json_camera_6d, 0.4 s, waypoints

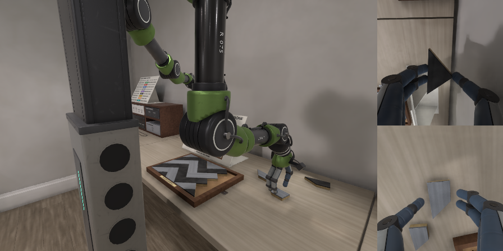R 362 241 710, -1 98 20, -87 9 -48, 60, tips 0 -39 145, 12 38 146, -12 38 147. L 61 -138 1426, -2 98 20, 83 -10 55, 43, tips 0 31 146, 12 -29 146, -12 -29 146. Base. Camera 1235, -1 -98 -21
{"right": {"position": [0.362, 0.241, 0.710], "rotation": [0.490, 0.178, -0.853, -0.872, 0.089, -0.482], "gripper": 0.060, "thumb": [0.000, -0.039, 0.145], "index": [0.012, 0.038, 0.146], "middle": [-0.012, 0.038, 0.147]}, "left": {"position": [0.061, -0.138, 1.426], "rotation": [-0.557, -0.174, 0.812, 0.831, -0.098, 0.548], "gripper": 0.043, "thumb": [0.000, 0.031, 0.146], "index": [0.012, -0.029, 0.146], "middle": [-0.012, -0.029, 0.146]}, "base": [0.000, 0.000, 0.000]}

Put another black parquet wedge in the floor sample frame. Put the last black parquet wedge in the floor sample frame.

{"right": {"position": [0.362, 0.241, 0.709], "rotation": [0.490, 0.178, -0.853, -0.871, 0.089, -0.482], "gripper": 0.059, "thumb": [0.000, -0.039, 0.146], "index": [0.012, 0.038, 0.146], "middle": [-0.012, 0.038, 0.147]}, "left": {"position": [-0.042, -0.120, 1.314], "rotation": [-0.333, -0.198, 0.922, 0.943, -0.055, 0.329], "gripper": 0.028, "thumb": [0.000, 0.022, 0.144], "index": [0.012, -0.023, 0.145], "middle": [-0.012, -0.022, 0.145]}, "base": [0.000, 0.000, 0.000]}
